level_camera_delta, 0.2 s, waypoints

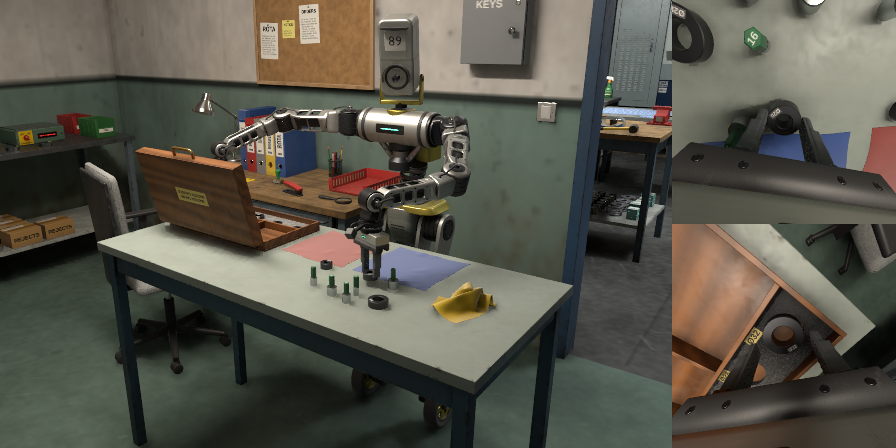R -461 626 2294, 0 100 0, -20 0 98, 68. L 92 640 1566, 0 100 -1, -53 0 85, 43. Base. Camera 680, 0 30 95, 100 1 0

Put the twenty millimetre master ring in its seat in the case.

R501462499500500500500 L499470500500500500490 B500500500
